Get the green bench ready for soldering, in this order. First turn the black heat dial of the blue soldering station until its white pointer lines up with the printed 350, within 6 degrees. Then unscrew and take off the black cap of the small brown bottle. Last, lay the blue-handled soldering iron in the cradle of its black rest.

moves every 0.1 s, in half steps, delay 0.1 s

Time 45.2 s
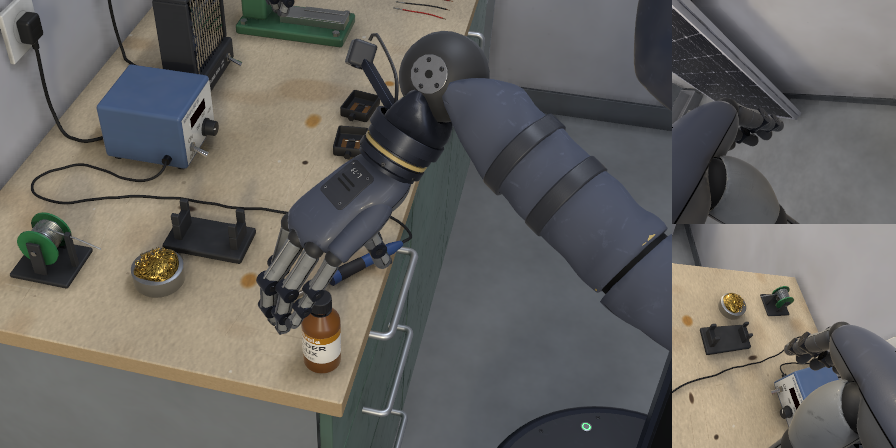C543 R495658538500600500413500451096t515488623i521606624m504606625r487607622l472604602e558543555 L498658404500600500587500549096t515512623i521394624m504394625r487393622l472396602e577635364

hold
Rm500498500
Ri498500500m500481499r500489501l500498501
Ri496500500m500456485r500458494l502476507
Ri495500500m502446462r502437467l506446496
Rm502460457r503451448l507440468
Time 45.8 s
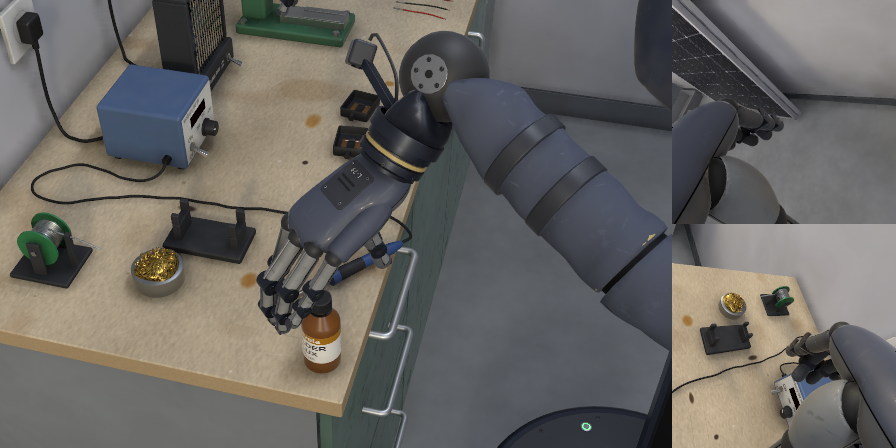C543 R495658538500600500413500451085t515488623i518605624m504571617r487575620l473588608e558543555 L498658404500600500587500549096t515512623i521394624m504394625r487393622l472396602e577635364

Ri498500500m502484470l505463455
Rl501490466
Rm500499494l500500486
Rt500501500i500499500m500500496r500500495l500501494
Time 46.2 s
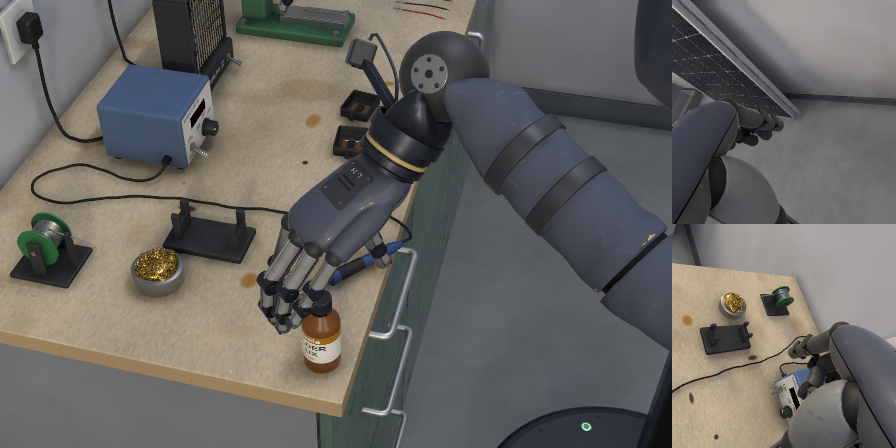C543 R495658538500600500413500451072t515488623i515605624m506544578r490540571l478538564e558543555 L498658404500600500587500549096t515512623i521394624m504394625r487393622l472396602e577635364

R497504502499506503500t500509501i500491501m500500497
R492510507497514507500t500514501i500488501
R494514509494520506500t500515501i500485501
R494516506496518505500t500513500i500486500e571612625
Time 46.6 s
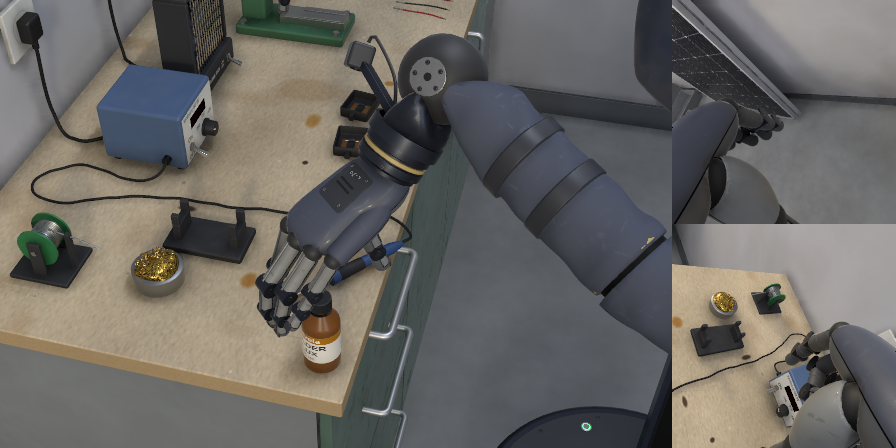C543 R494659539497600499410497457055t515499624i515594625m506544575r490540566l479539560e562548563 L498658404500600500587500549096t515512623i521394624m504394625r487393622l472396602e577635364

R495516503496516505500t500513500i500487500e556612599 L502498503
R489512502497518507500t500513500i500488500e537590564
R487514501498522508500t500505500i500495500e525584548
R485520502495528510500t501518497i501482497m500500497r500501498l500500498
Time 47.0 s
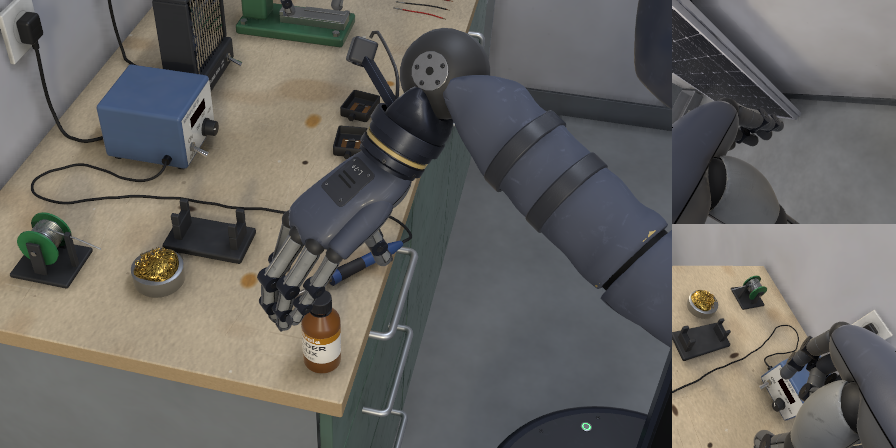C543 R492663540493600496405492470031t515515624i515578625m506544575r490540566l479539560e574569584 L498658405500600500587500549096t515512623i521394624m504394625r487393622l472396602e577635364

R483526506493534511500t500502500i500497500m500500499r500501500l501500500
R483528510494536513500t499501500
R483526510492536514500t499496501i499506501m500500502r500500501l500500501
R484526508492534514500m500500501
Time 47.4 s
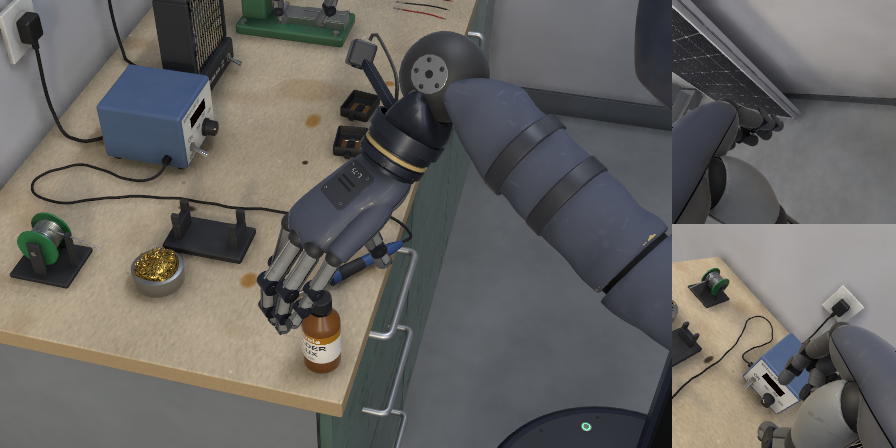C543 R488668541483598494402482494023t515520624i516573625m506544573r490541566l479539560e577589592 L498658404500600500587500549096t515512623i521394624m504394625r487393622l472396602e577635364

R483528506494534513500
R482528504493536511500
R481526507493536511500
R482526509494536513500
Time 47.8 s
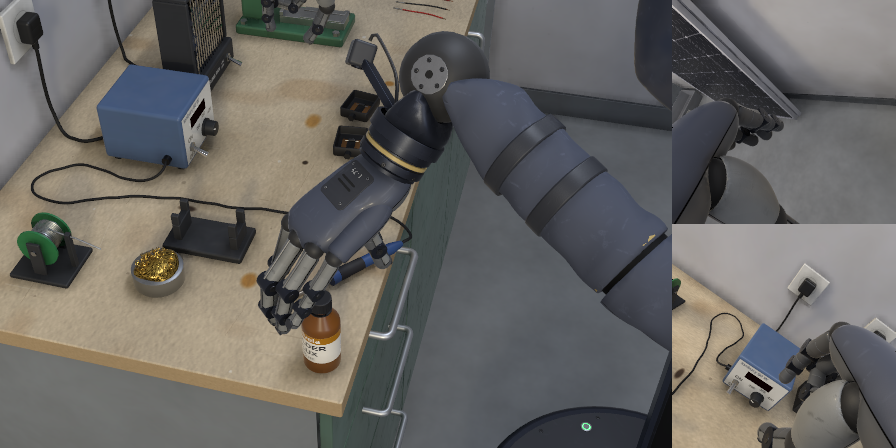C543 R484674543472596494406474521024t515520624i515574625m506544574r490541566l479539560e573601594 L498658404500600500587500549096t515512623i521394624m504394625r487393622l472396602e577635364

R484528508494536513500
R484528508491536512500
R483528506491534512500
R483528506494534513500
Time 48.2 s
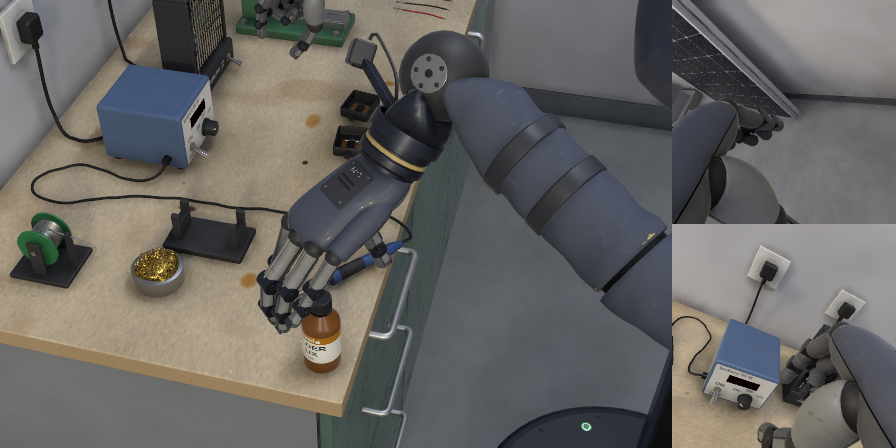C543 R480680545462592497417468546024t515520624i515574625m506544574r490541566l479539560e563607593 L498658404500600500587500549096t515512623i521394624m504394625r487393622l472396602e577635364

R483528506494536513500
R483528506493536511500
R483530506493536511500
R483528506493536511500
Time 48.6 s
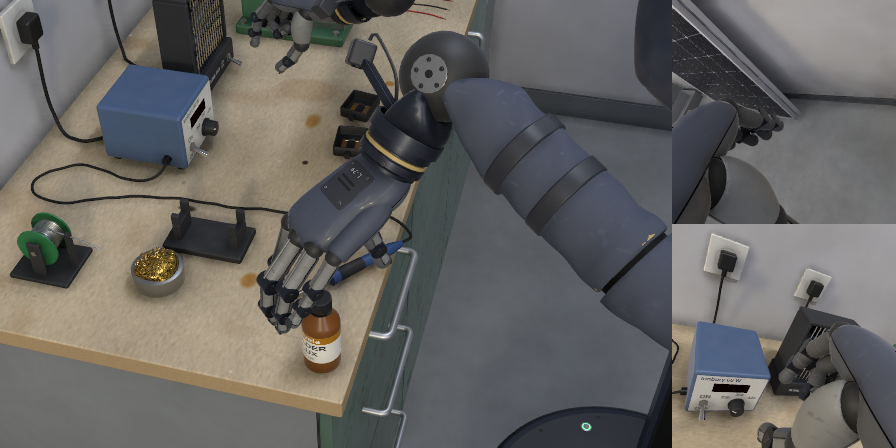C543 R476685546453588503435463567024t515520624i515574625m506544574r490541566l479539560e550610588 L498658404500600500587500549096t515512623i521394624m504394625r487393622l472396602e577635364

R483528506493536511500
R483528506493536511500
R481528507493536511500
R480528505493536511500
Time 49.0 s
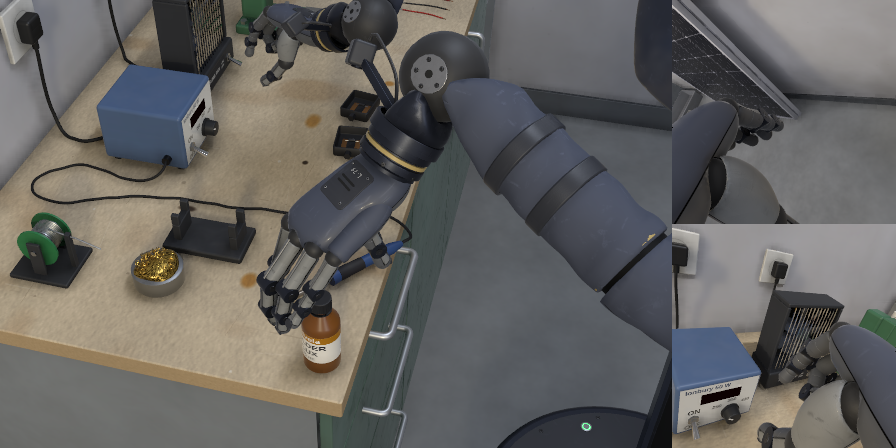C543 R472691548448584512459463583024t515520624i515574625m506544574r490541566l479539560e536614581 L498658404500600500587500549096t515512623i521394624m504394625r487393622l472396602e577635364

R483526503493532511500
R486522504495528510500
R488518503495524508500e478524476
R488516503495522508500e492534486
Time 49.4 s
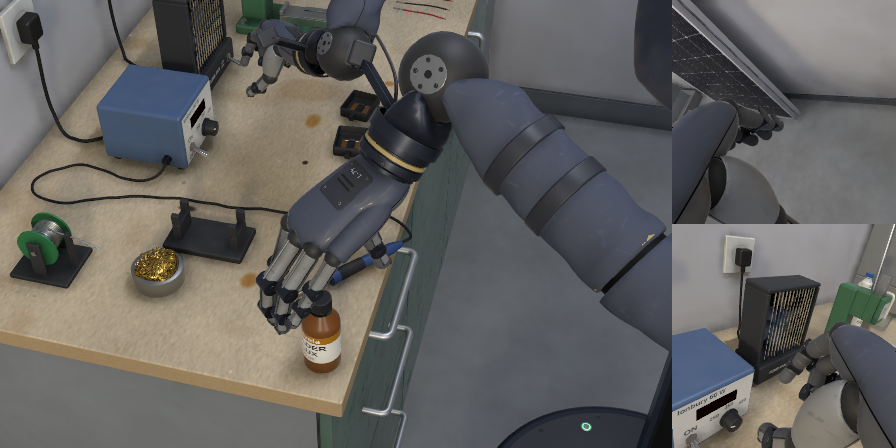C543 R468697549444581520482465592024t515520624i515574625m506544574r490541566l479539560e526617572 L498658404500600500587500549096t515512623i521394624m504394625r487393622l472396602e577635364

R489518505495522508500e502548492
R487518506495524508500e508556493
R486520504494526509500e511564491
R482522504493530511500e511570484
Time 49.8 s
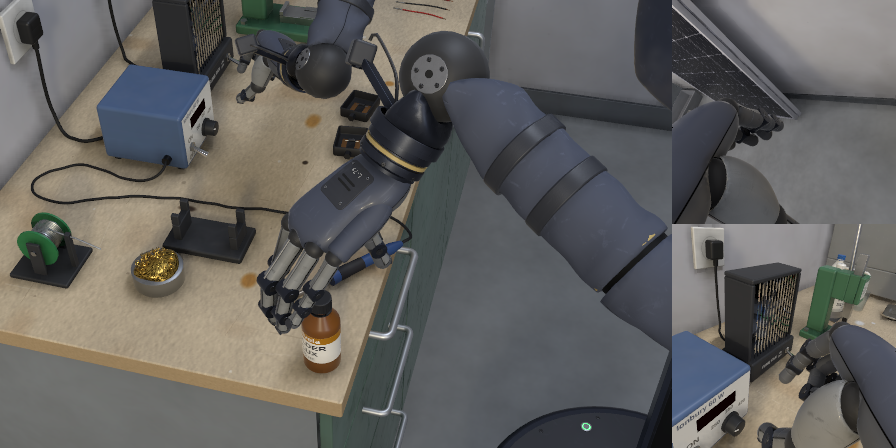C543 R465701550444579527500468595024t515520624i515574625m506544574r490541566l479539560e525627570 L498658404500600500587500549096t515512623i521394624m504394625r487393622l472396602e577635364

R480528505494530513500e512574477
R479536508495528510500e508570471
R478546511495520508500e506560471
R479552512498512504500e501544471
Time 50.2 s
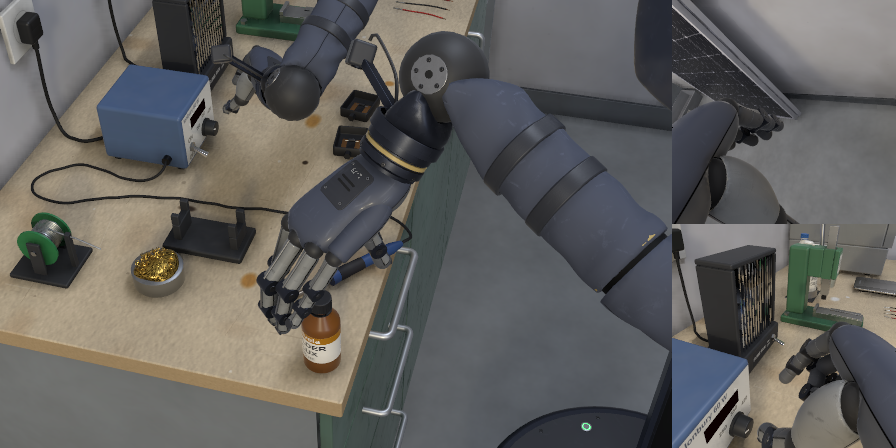C543 R461708552445576535522473594024t515520624i515574625m506544574r490541566l479539560e527642565 L498658404500600500587500549096t515512623i521394624m504394625r487393622l472396602e577635364

R481552511499504503500e501534474
R486538508
R493522504
R497510502500500500500
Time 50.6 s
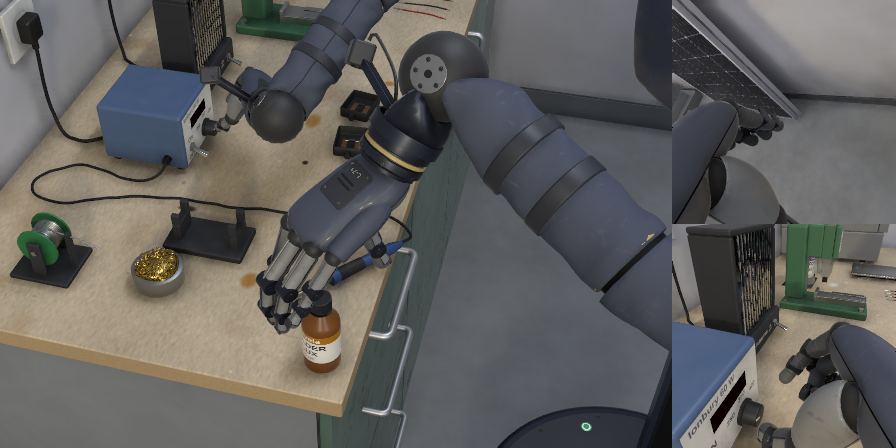C543 R457717555445575536526474593024t515520624i515574625m506544574r490541566l479539560e528650560 L498658404500600500587500549096t515512623i521394624m504394625r487393622l472396602e577635364

hold
hold
R495506503
R488516507e504516491
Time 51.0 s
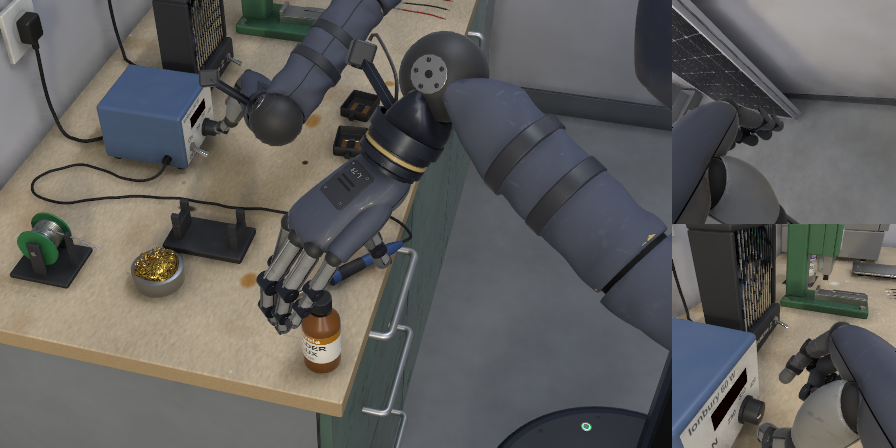C543 R457718555445575536526474593024t515520624i515574625m506544574r490541566l479539560e528651559 L498658404500600500587500549096t515512623i521394624m504394625r487393622l472396602e577635364

R483526510e507526484
R479530512e509530480
R479528512e508528479
R486524511
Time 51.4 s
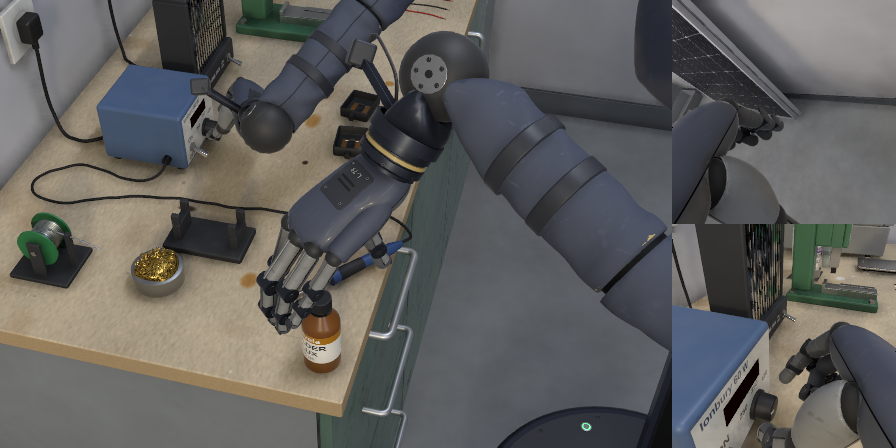C543 R453724557445575536526474593024t515520624i515574625m506544574r490541566l479539560e529655556 L498658404500600500587500549096t515512623i521394624m504394625r487393622l472396602e577635364

R491516508
R493508504
R497504502
hold
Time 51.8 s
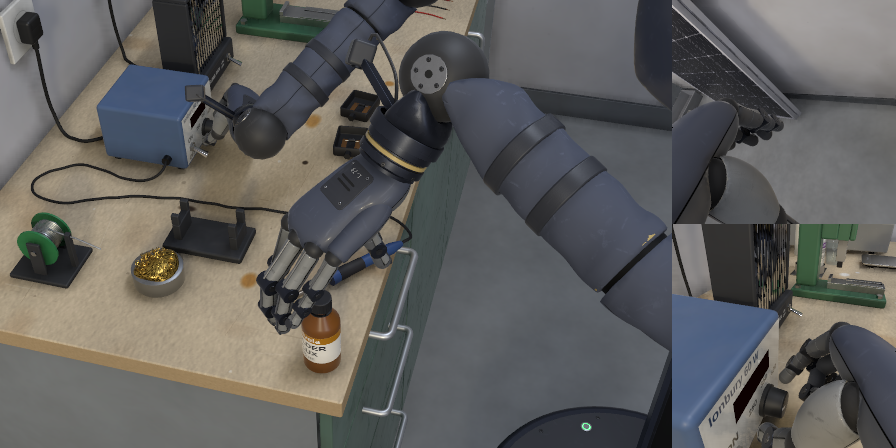C543 R451727559445575536526474593024t515520624i515574625m506544574r490541566l479539560e529658553 L498658404500600500587500549096t515512623i521394624m504394625r487393622l472396602e577635364

hold
Rt500504500i500497500
Rt500512500i500489500
Rt500512500i500489500
Rt500510500i500489500
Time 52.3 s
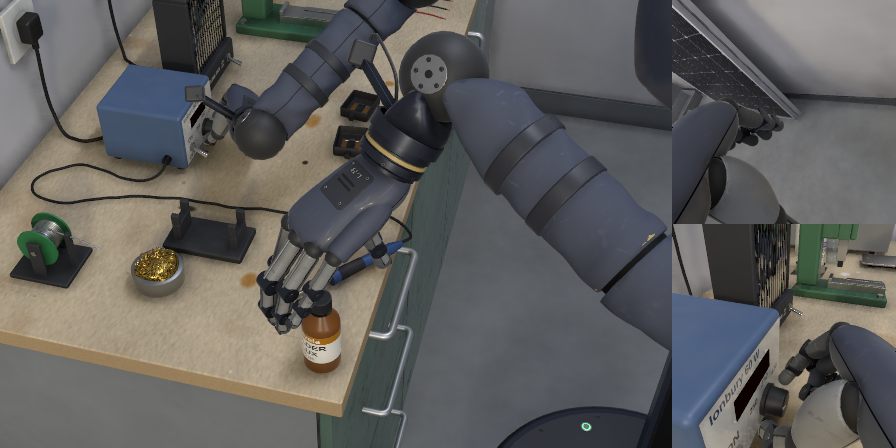C543 R451727559445575536526474593018t515524624i515571625m506544574r490541566l479539560e529658553 L498658404500600500587500549096t515512623i521394624m504394625r487393622l472396602e577635364

Rt501508498i501492498m500500499r500500499l500500499
Rt502520492i503480492m500500497r500500497l501500497
Rt504532485i506469485
Rt504533486m500500497r500500497l501501497
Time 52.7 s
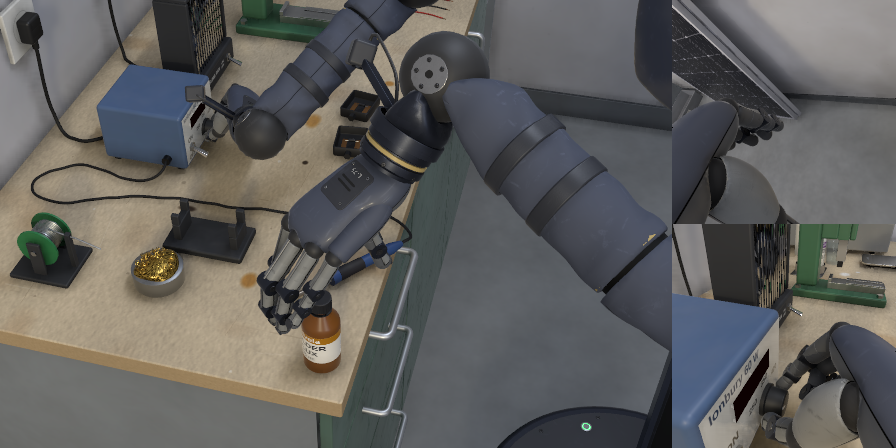C543 R451727559445575536526474593010t515529624i515564625m506544573r490541565l479539559e529658553 L498658404500600500587500549096t515512623i521394624m504394625r487393622l472396602e577635364

R500498500498500501500t504534486i506469486m500500497r500500497l501500497
R501498502486500504500m500500497l500500498e511498519
R500498504472500508500t504534485m500500497r500500497l500500498
R500498504466500509500m500500497l500500498e529494541
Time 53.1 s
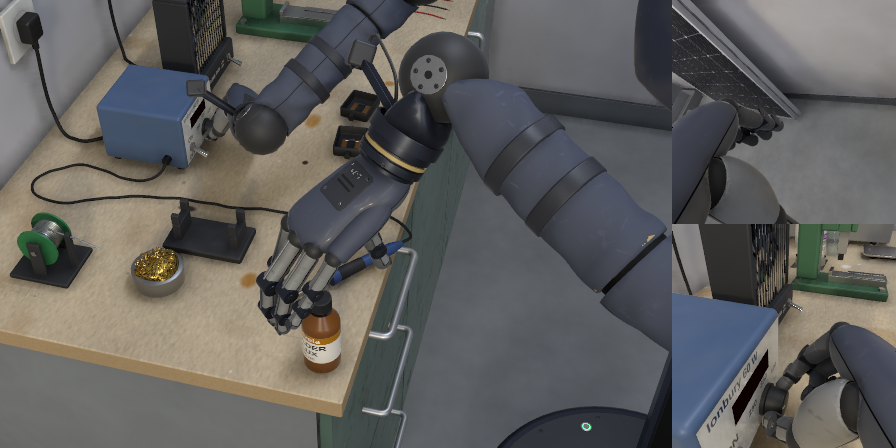C543 R451727559444576531526481595009t515530624i515564625m506544569r491540561l479539555e530658554 L498658404500600500587500549096t515512623i521394624m504394625r487393622l472396602e577635364

R500500504464500510500m500500497r500500497l500501498e535496538
R500500504464500510500e535496538
R500500504466500509500i506468485m500500497r499501498l500501498e533494536
R500500504466500509500e534496533
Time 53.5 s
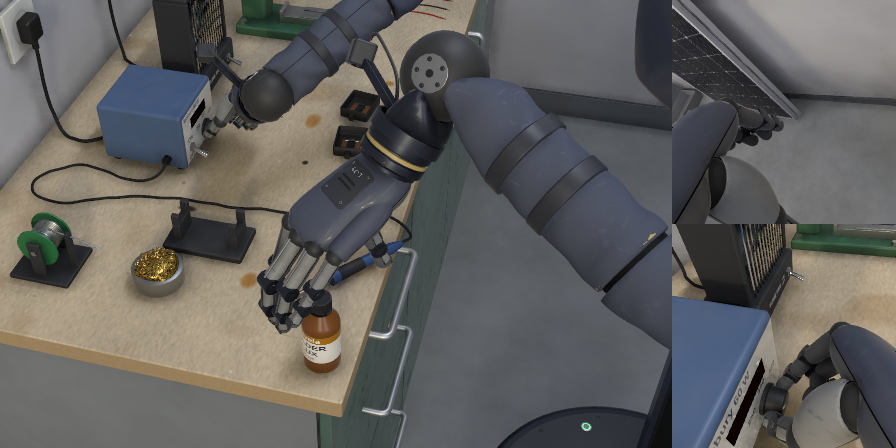C543 R451727559438578511527508596008t514530624i515564625m506544565r491540558l479540553e536657563 L499658404500600500587500549096t515512623i521394624m504394625r487393622l472396602e577635364

R500500504466498509500e537498529
R500502504467498511500m500501499r500501499l500501499e537500527
R500502504467500511500e537504522
R500502504464500510500e539506518
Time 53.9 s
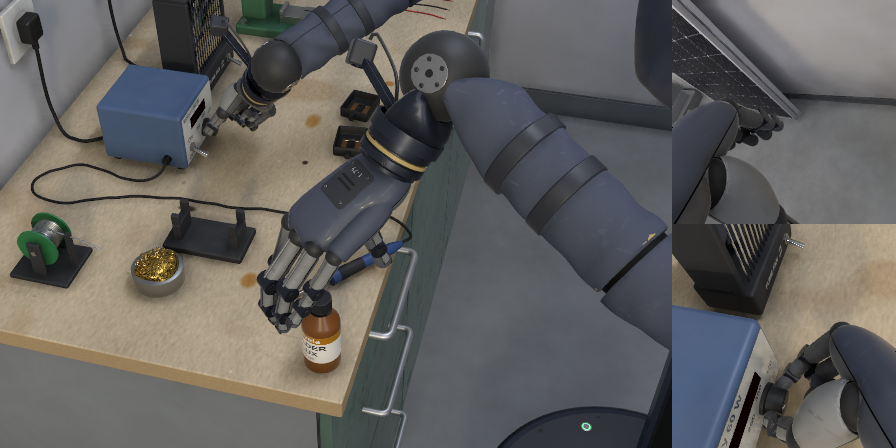C543 R451727559432573492525533591009t515530624i516564625m506545563r490542557l478541551e544656569 L498658404500600500587500549096t515512623i521394624m504394625r487393622l472396602e577635364

R499502503464500510500r500502499e539510514
R499502503466500509500e538514509
R499502503466498509500e537520503
R499504503466498509500e538522498
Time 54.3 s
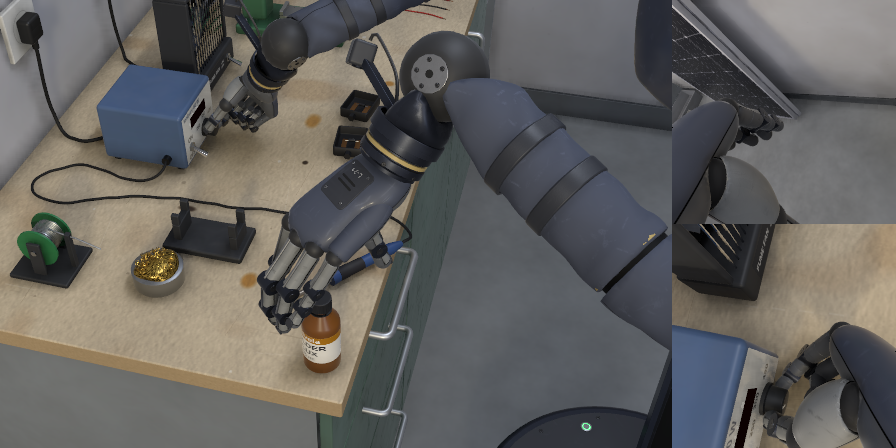C543 R451727560428564474523557579009t514531624i516564625m506545563r490543556l478542551e552658572 L498658404500600500587500549096t515512623i521394624m504394625r487393622l472396602e577635364

R499502503469500510500e532522495
R498502501481500507500
hold
hold
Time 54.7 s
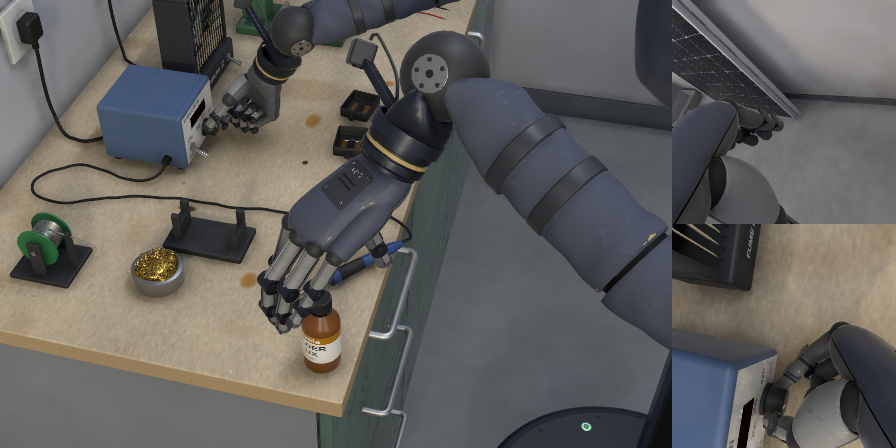C543 R451727560424554463519572567009t514531624i516564625m506545563r490543556l478542551e559662572 L498658404500600500587500549096t515512623i521394624m504394625r487393622l472396602e577635364

R499500498500500500500t504525490i504475490
Rt501509498i501491498
Rt500499500i500501500
Rt500498500i500502500
R499500498t500497500i500502500
Rt500496500i500503500
